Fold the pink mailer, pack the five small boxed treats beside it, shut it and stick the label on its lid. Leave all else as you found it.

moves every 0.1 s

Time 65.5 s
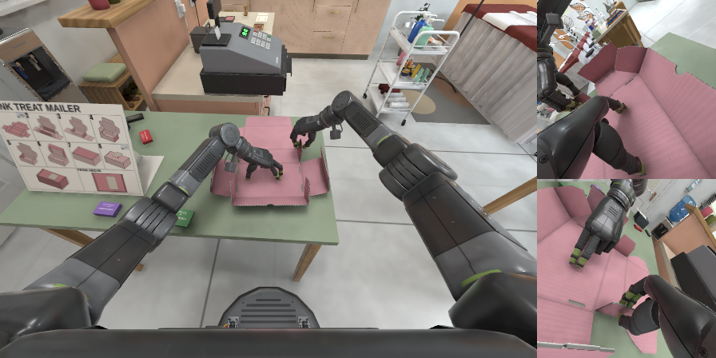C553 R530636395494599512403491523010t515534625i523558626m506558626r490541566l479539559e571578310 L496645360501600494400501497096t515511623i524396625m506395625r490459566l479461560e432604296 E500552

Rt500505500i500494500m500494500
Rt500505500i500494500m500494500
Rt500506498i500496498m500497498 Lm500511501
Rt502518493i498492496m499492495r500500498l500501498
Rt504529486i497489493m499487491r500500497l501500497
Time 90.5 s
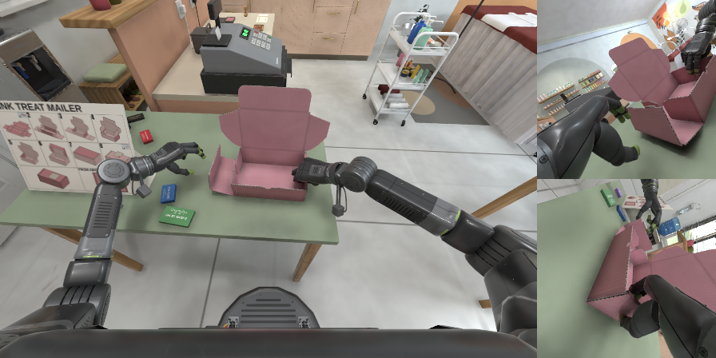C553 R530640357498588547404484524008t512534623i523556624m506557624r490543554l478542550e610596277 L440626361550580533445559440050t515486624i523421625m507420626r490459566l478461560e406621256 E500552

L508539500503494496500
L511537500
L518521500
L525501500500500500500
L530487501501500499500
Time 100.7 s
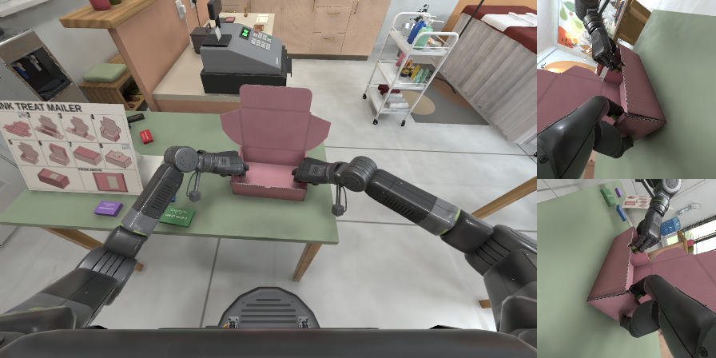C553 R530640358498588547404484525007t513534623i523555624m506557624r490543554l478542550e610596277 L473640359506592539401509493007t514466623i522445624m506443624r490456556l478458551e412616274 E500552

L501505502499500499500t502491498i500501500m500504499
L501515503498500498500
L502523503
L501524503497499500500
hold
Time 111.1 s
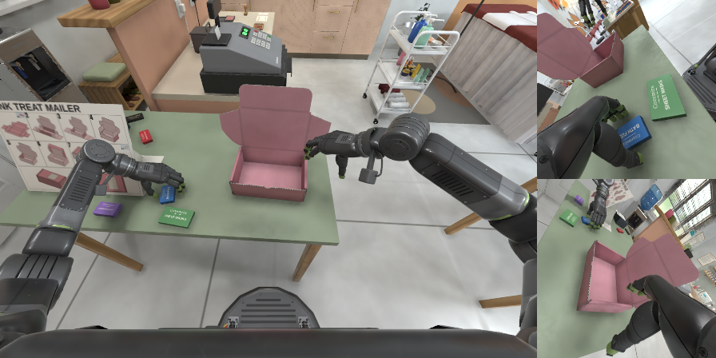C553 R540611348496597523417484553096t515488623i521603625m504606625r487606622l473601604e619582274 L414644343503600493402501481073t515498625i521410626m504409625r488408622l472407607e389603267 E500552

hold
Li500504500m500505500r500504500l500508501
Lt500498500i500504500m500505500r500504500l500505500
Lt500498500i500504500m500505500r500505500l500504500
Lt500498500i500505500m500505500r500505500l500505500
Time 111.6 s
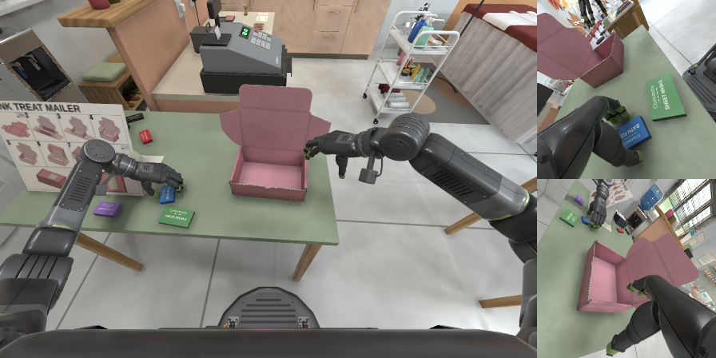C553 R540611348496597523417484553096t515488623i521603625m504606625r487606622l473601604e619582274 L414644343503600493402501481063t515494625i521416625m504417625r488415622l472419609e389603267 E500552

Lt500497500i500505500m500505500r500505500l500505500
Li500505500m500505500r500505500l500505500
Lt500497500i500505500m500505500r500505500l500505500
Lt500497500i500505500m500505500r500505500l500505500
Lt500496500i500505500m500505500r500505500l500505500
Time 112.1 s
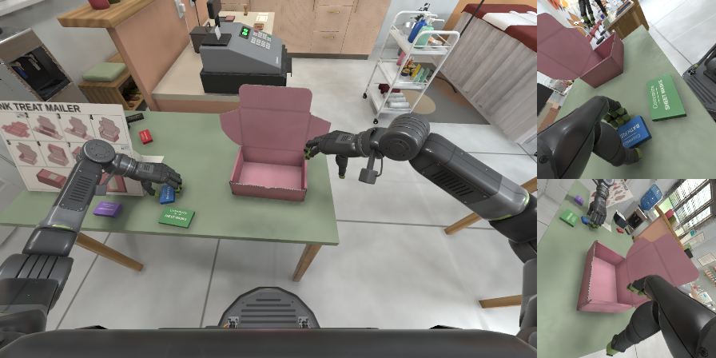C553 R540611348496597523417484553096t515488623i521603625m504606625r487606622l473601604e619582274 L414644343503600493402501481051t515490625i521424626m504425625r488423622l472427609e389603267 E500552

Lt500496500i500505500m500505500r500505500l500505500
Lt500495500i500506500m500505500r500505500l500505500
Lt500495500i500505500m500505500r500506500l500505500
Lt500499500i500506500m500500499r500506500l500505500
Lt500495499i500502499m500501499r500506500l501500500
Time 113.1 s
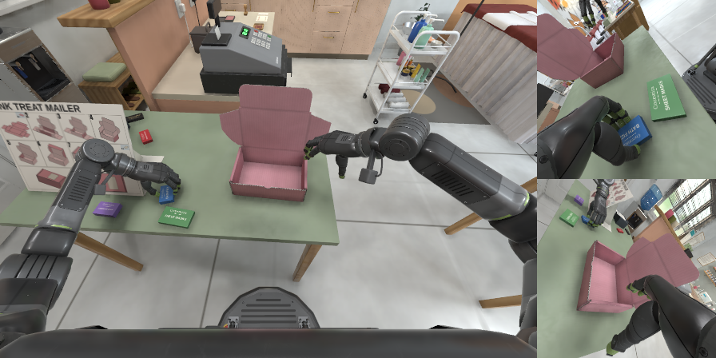C553 R540611348496597523417484553096t515488623i521603625m504606625r487606622l473601604e619582274 L414643343503600493402501481041t516485624i521430625m504430626r488431622l473434609e389603267 E500552

L500468501
L500469501
L500482501
L501494500
hold
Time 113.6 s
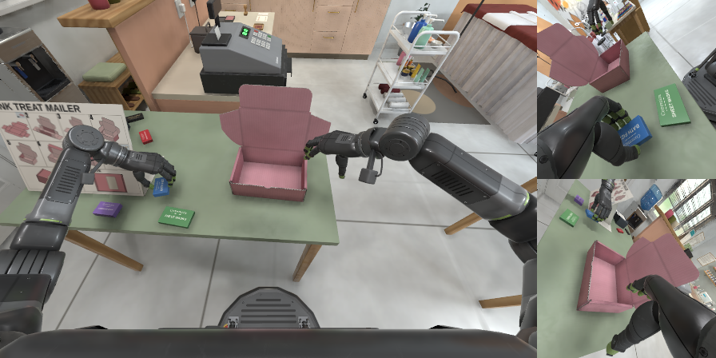C553 R540611348496597523417484553096t515488623i521603625m504606625r487606622l473601604e619582274 L414633343503600493402501481040t516486624i521430625m504430625r488431622l473435609e387600268 E500552

hold
L508485500500496500500
L518473502500492500500
L531475505500487500500
L542487507500482500500t498486498r500503499e512513500
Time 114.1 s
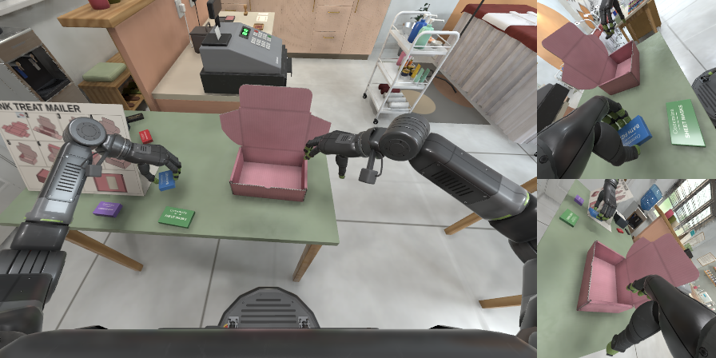C553 R540611348496597523417484553096t515488623i521603625m504606625r487606622l473601604e619582274 L423625345503600493405501468040t516486624i521430625m504430625r488431622l473435609e388600268 E500552

L547495508500480500500e517517501
L546496510500479500500
L544495510500480500500
L545494510500480500500
L544493511501479500500
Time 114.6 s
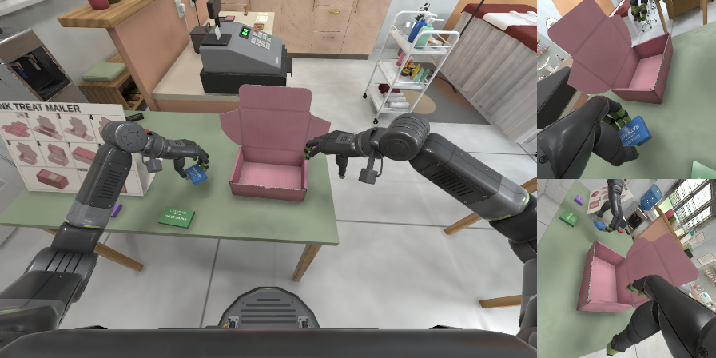C553 R540611348496597523417484553096t515488623i521603625m504606625r487606622l473601604e619582274 L446623351505600494422500437040t515486624i521430625m504430625r487432622l473435609e397608271 E500552

L543493511501479500500
L543493510500480500500
L543492509500480500500
L543491509500480500500
L544490509500479500500e541507518
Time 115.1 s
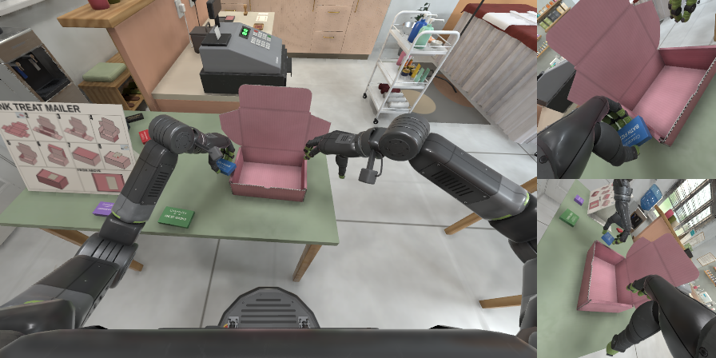C553 R540611348496597523417484553096t515488623i521603625m504606625r487606622l473601604e619582274 L468620358506600496450500413040t514486624i521430625m504430626r487432622l473435609e412612279 E500552

L544490509501479500500e545505518
L543492509501480500500e543501518
L540496509500480500500t500486498i500507499m500506498r500501500e533494519
L534504508500481500500e521489518
L526520506501487500500e504490512
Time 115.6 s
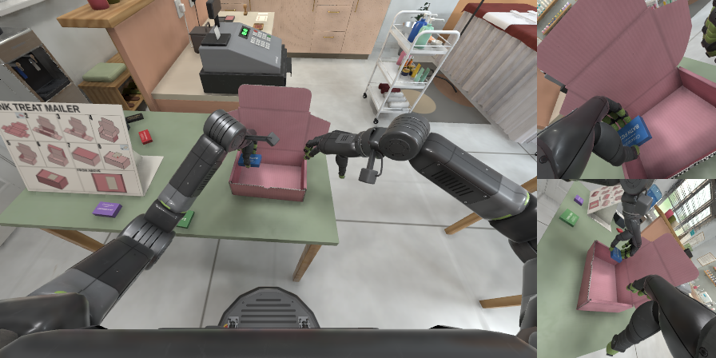C553 R540611348496597523417484553096t515488623i521603625m504606625r487606622l473601604e619582274 L488619364507600499483500402040t514486624i521430626m504430626r487432622l473435609e430611289 E500552

L519537503501494500500e496497503
L508547500500498500500e494506492
L500548498
L497539498
L497526499
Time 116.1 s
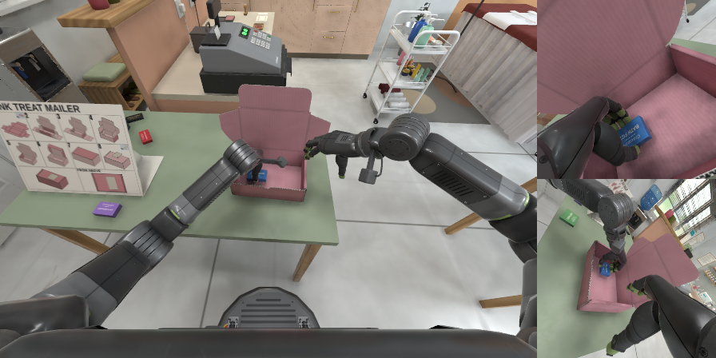C553 R540611347496597523417484553096t515488623i521603625m504606625r487606622l473601604e619582274 L491641364507600499486500401040t514486624i521430626m504430626r487432622l473435609e429613286 E500552

L499512499
hold
hold
L499499499
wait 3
L498499499
hold
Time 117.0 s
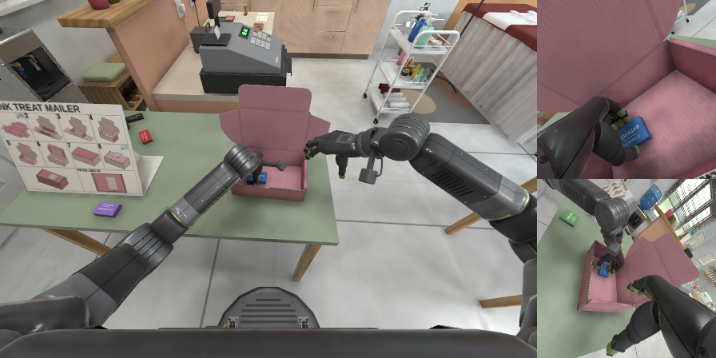C553 R540611348496597523417484554096t515488623i521603625m504606625r487606622l473601604e619582274 L491643364507600500486501401040t514486624i521430626m504430625r487432622l473435609e429614285 E500552

hold
hold
L499500499t500493500i500504500m500503499
Lt501500500i500501500m500501500r500501500
Lt500501500i500499500m500499500r500499500l500499500
Lt500501500i500498500m500498500r500498500l500498500
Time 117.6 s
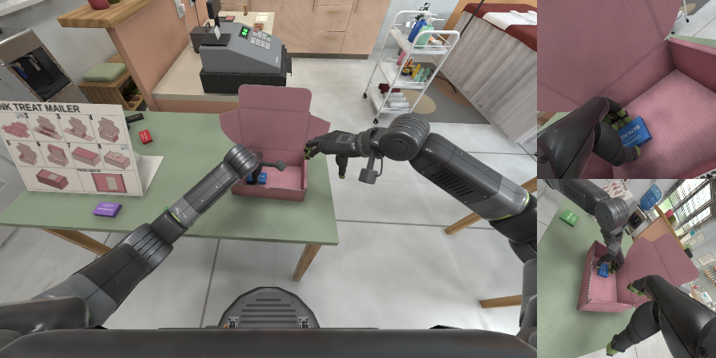C553 R540611348496597523417484553096t515488623i521603625m504606625r487606622l473601604e619582274 L491643364507600500486501401043t515488625i521430626m504430626r487432622l473435609e428614284 E500552

Lt500501500i500497500m500497500r500497500l500497500
Lt500502500i500497500m500497500r500496500l500496500
Lt500506500i500489500m500489500r500488500l500487500
Lt500506500i500488500m500488500r500488500l500483500
Lt500503500r500489500
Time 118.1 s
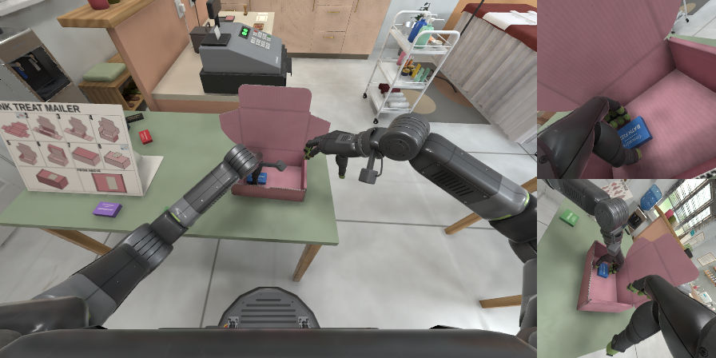C553 R540611348496597523417484553096t515488623i521603625m504606625r487606622l473601604e619582274 L491643364507600499486500401059t515493625i521419626m503419626r487420622l473421610e428614284 E500552

Lt500499500
Ll500496500
hold
L499491499
L499478499
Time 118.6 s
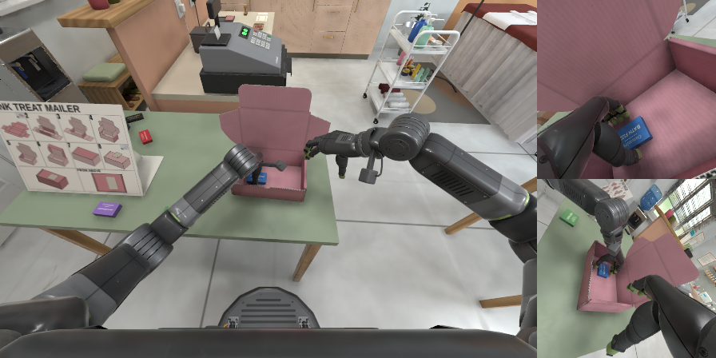C553 R540611348496597523417484553096t515488623i521603625m504606625r487606622l473601604e619582274 L491642364507600499486500401062t515492625i521415626m503415626r487415622l473412609e428614285 E500552

L499463499
L498452499500501500500
L490451495
L476459487500501500500e479490505
L463473478500501500500
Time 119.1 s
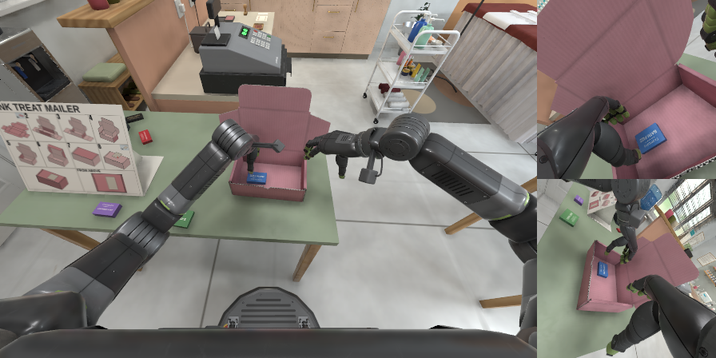C553 R540611347496597523417484554096t515488623i521603625m504606625r487606622l473601604e619582274 L487622362507600500485501401062t515492625i521415626m504415626r487415622l473412609e425609289 E500552

L456486473
L454497469499501500500
L453500468499501500500
R500499499 L452502467499502500500
L453503469
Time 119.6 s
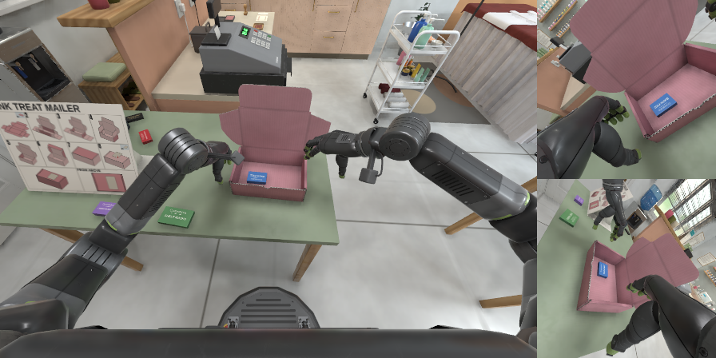C553 R540610347496597523417484553096t515488623i521603625m504606625r487606622l473601604e619582274 L465618347507600500482501402062t515492625i521415626m503415626r487415622l473412609e404610276 E500552

L455507470
L456510471500501500500
L456512471
L456513471
L454514470499501500500
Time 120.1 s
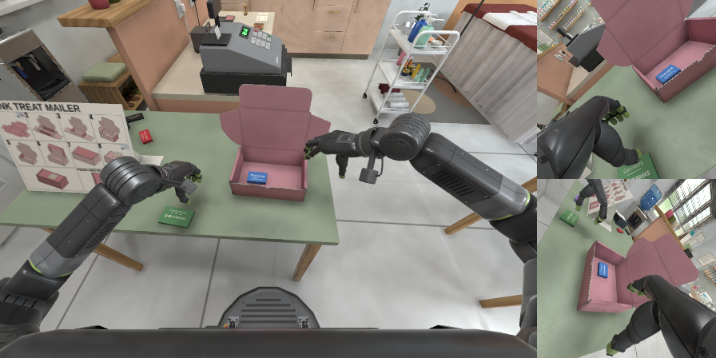C553 R540610347496597523417484553096t515488623i521603625m504606625r487606622l473601604e619582274 L442623333507600500481501402062t515492625i521415626m504415626r487415622l473412609e384604252 E500552

L453514470
L464509478
L482504489e485477480
L496501497500500500500e495491495
hold
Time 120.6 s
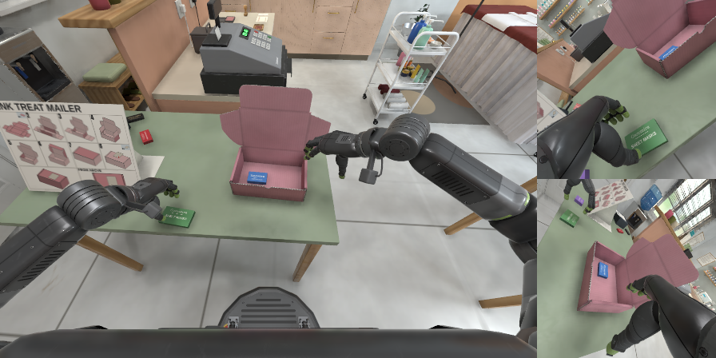C553 R540610348496597523417484553096t515488623i521603625m504606625r487606622l473601604e620582275 L428628324508600499480501402062t515492625i521415626m503415626r487415622l473412609e372591236 E500552

hold
hold
L500499500
hold
L501499501
hold
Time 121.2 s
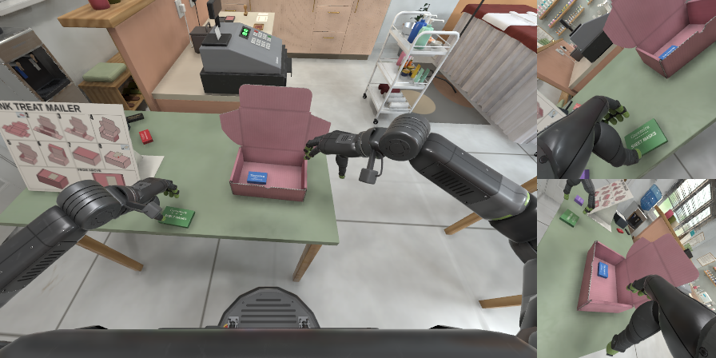C553 R540610348496597523417484553096t515488623i521603625m504606625r487606622l473601604e619582275 L428628324507600499480501402062t515492625i521415626m503415626r487415622l473412609e372591236 E500552

hold
hold
L500516502t500506500i500493500m500493500r500493500l500495499
L500531504t500512500i500488500m500488500r500488500l500491497
L501537502r500489500l500491497
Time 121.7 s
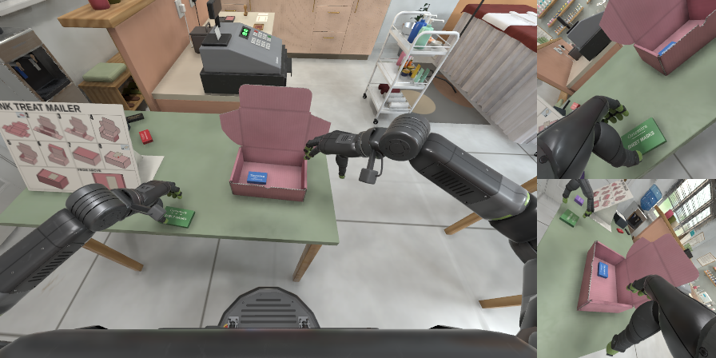C553 R540610348496597523417484553096t515488623i521603625m504606625r487606622l473601604e619582275 L428634325507600499480500402074t514497625i521409626m503409626r487408622l472408608e374594235 E500552

L501529501i500494499l500494498
L501521500
L501513500
L501506500
hold
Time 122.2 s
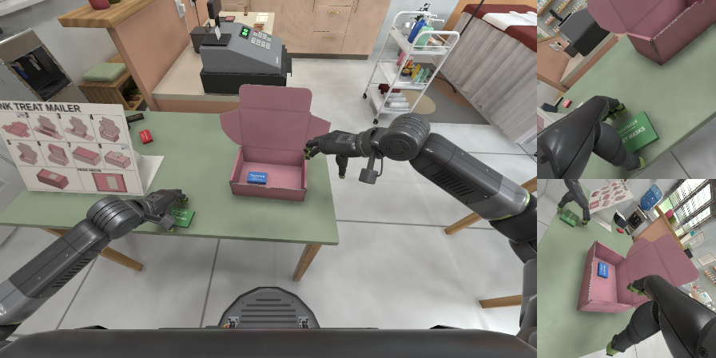C553 R540610348496597523417484553096t515488623i521603625m504606625r487606622l473601604e619582275 L429644325508600499480501402086t514504625i521403625m503403626r487403622l472402606e377599233 E500552

hold
hold
Lt501496500i500506500m501504500r500504500l500501501
hold
Lt500496500i500506500m500504500r500504500l500502501
Lt500496500i500506500m500505500r500504500l500505502
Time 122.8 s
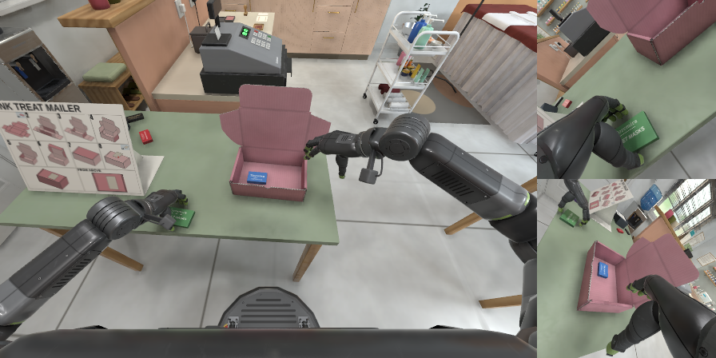C553 R540610348496597523417484553096t515488623i521603625m504606625r487606622l473601604e619582275 L429644325507600499480501402076t515499625i521409625m504408626r487407622l472404607e377599233 E500552

Lt500496500i500506500r500504500
Li500506500m500505500r500504500l500504501
Lt500497500i500506500m500505500r500505500l500505501
Lt500496500i500505500m500505500r500505500l500508501
Li500505500m500505500r500505500l500507501
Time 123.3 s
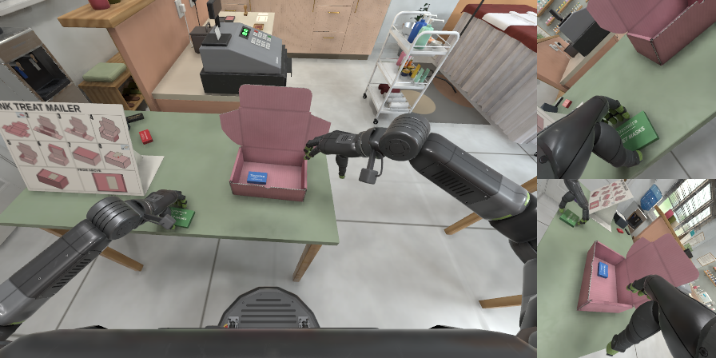C553 R540610348496597523417484553096t515488623i521603625m504606625r487606622l473601604e619582275 L429644325507600499480501402063t515495625i521418625m504415626r487413622l472413609e377599233 E500552

Lt500496500i500505500m500505500r500505500l500506500
Lt500496500i500505500m500505500r500505500l500505500
Lt500496500i500505500m500506500r500505500l500504500
Lt500501500i500499500m500506500r500505500l500505500
Li500499500m500506500r500505500l500505500
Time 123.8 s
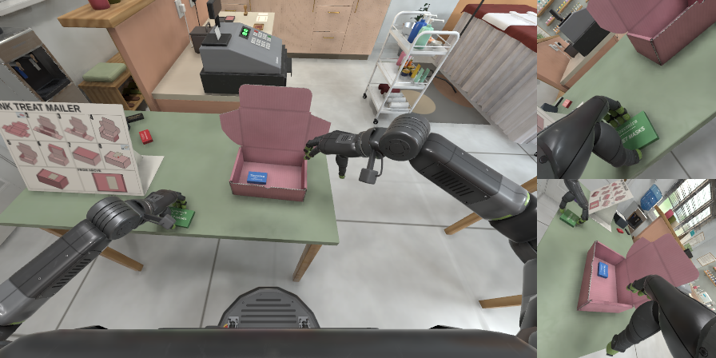C553 R540610348496597523417484553096t515488623i521603625m504606625r487606622l473601604e619582275 L429644325507600499480501402056t515493625i521422625m504423626r487422622l472423609e377599233 E500552

L500497500t500495500i500502500m500500499r500507500
L500491500t500489500i500505500m500500499r500505500
L500481500t500485499i500507499m500501499
L500470500t500487499i500507499m500505499r500501500l500501500
L500472500t500490498i500507499m500507499r500505500l500505500
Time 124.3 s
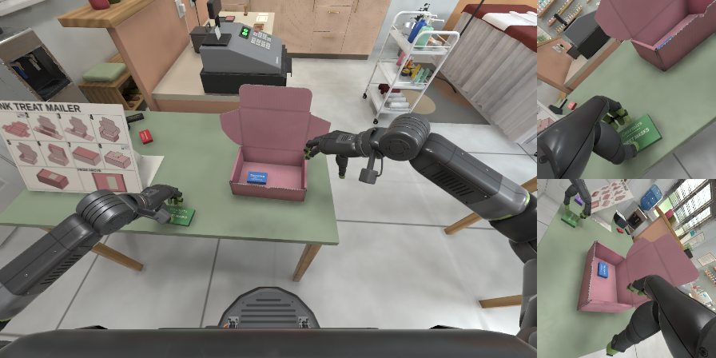C553 R540610348496597523417484553096t515488623i521603625m504606625r487606622l473601604e619582275 L428635325507600499480501402037t515479624i521429625m504426625r487428622l472426609e375596235 E500552

L500501500t500493499i500507500m500507500r500506500l500507500
Lt500494499i500506500m500506500r500507500l500507500
Lt500495500i500505500m500505500r500506500l500505500
Lt500495499i500505499m500505499r500505500l500505500
Lt500496500i500505500m500505500r500505500l500505500
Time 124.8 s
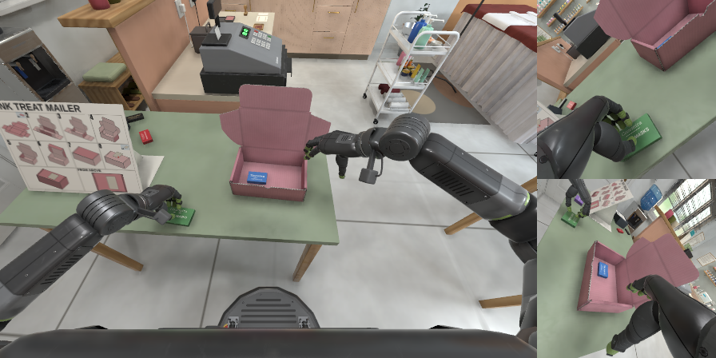C553 R540610348496597523417484553096t515488623i521603625m504606625r487606622l473601604e619582275 L428638325507600499480501402019t515470622i521438624m504435624r487437622l472435609e375596234 E500552

Lt500505502i500497501m500499501r500502500l500501500
L499495500t500501502i500501501m500503501r500506500l500505500
L497489500t500499501i500502501m500504501r500506500l500505500
L497487501501500501500t500495500r500506500l501506500
L498492500t500494500i500505500m500505500r500506500l501506500
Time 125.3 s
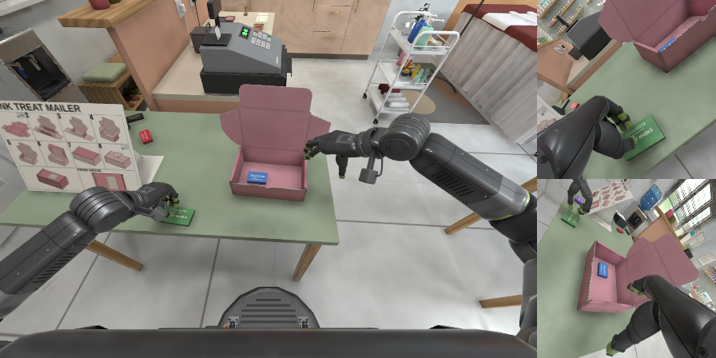C553 R540610348496597523417484553096t515488623i521603625m504606625r487606622l473601604e619582275 L427634325507600500480501402014t515469624i521441626m504440626r487445622l472442609e374594235 E500552

Li500506500m500506500l500505500
Lt500495500i500506500m500506500l500504500
Lt500495500i500506500m500506500
L500499500t499500500i500499500m500496500r500491500l500495500
L500491501t500507500i500487501m500489500r501490499l501489500
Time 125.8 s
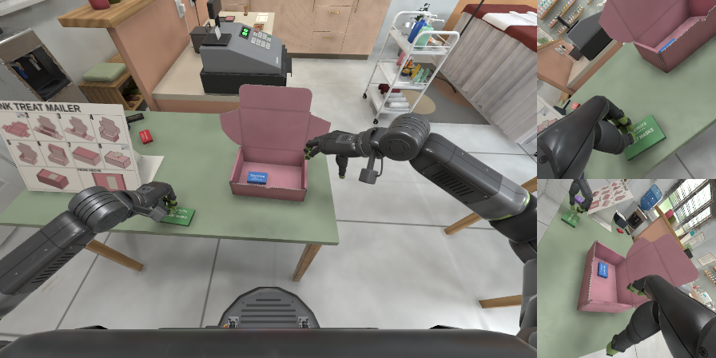C553 R540610348496597523417484553096t515488623i521603625m504606625r487606622l473601604e619582275 L427634325507600500480501402002t515463624i521448626m504446626r487447622l472446609e374594235 E500552

L500483501t500514500i500484500m500484500r501486500l500482500
L500485501t500517500i500484500m500483500r500486500l500485500
Lt500518500i500481499m500483500r500484500l500482500
L500499500t500518500i500480499m500482500r500481500l500480499
Lt500518500i500480499m500483500r500478500l501483499
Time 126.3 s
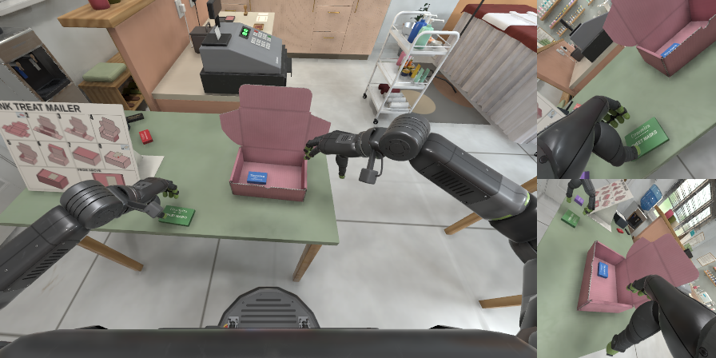C553 R540610348496597523417484553096t515488623i521603625m504606625r487606622l473601604e619582275 L427629325507600500480501402058t515490625i521416626m504417626r488419622l472414609e372592236 E500552

Lt500517500i500483500m500483500r500480500l500487497
Lr500487500l500493498
L500509501l499493497
L500525503500499500500
L500535503500498500500l500498499
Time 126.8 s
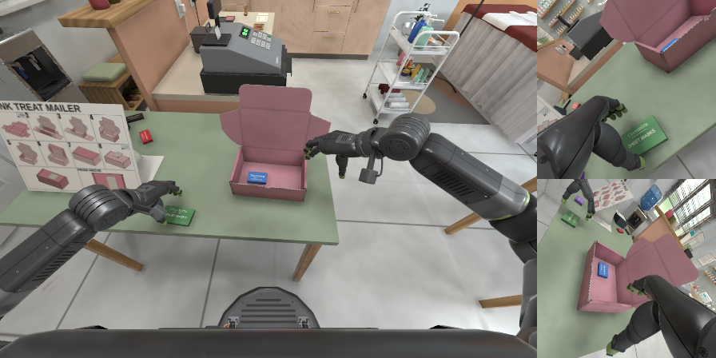C553 R540610348496597523417484553096t515488623i521603625m504606625r487606622l473601604e619582275 L427636326507600500481501402086t515504625i521402626m504403626r488403622l472404607e374594235 E500552

L501533502
L501525501
L501517500
L500509500500500500500
hold
